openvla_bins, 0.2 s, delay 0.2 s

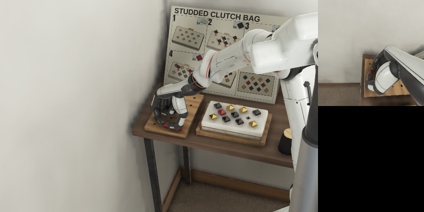R 25 69 1495, -12 90 41, -74 -36 57, 4, tips 25 47 154, 26 83 156, 9 61 102, -14 57 91, -30 56 82. Camera 1026, -9 -76 -65

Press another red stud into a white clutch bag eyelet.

128 124 125 128 127 127 0 128 127 128 128 129 129 128 128 127 128 128 126 128 128 127
